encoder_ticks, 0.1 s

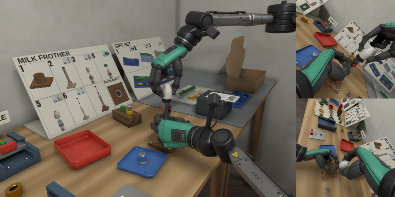R joints 95 31 -88 95 82 -54 11, 531 30 174, 0 0 -100, 57 82 0, 24, tips 15 27 124, 23 66 125, 6 66 126, -10 43 56, -22 42 51. L joints 4 21 -33 112 -44 -29 144, 527 36 89, 63 -75 -17, -77 -64 0, 16, tips 14 -31 124, 24 -62 125, 4 -62 125, -10 -42 56, -22 -41 51. Torso joints 239. Base. Camera 196 570 383, 56 -75 -34, -81 -59 -2
3131,2403,1043,3130,2979,1434,2169,24,15,27,124,23,66,125,6,66,126,-10,43,56,-22,42,51,2095,2289,1674,3320,1545,1721,3689,16,14,-31,124,24,-62,125,4,-62,125,-10,-42,56,-22,-41,51,239,0,0,2048

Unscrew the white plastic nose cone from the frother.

3111,2395,1072,3088,3073,1419,1984,9,16,48,118,22,55,122,6,56,122,-10,43,55,-21,41,51,2095,2289,1674,3320,1546,1721,3689,1,20,-67,107,21,-43,117,5,-45,117,-10,-42,56,-21,-41,51,239,0,0,2048
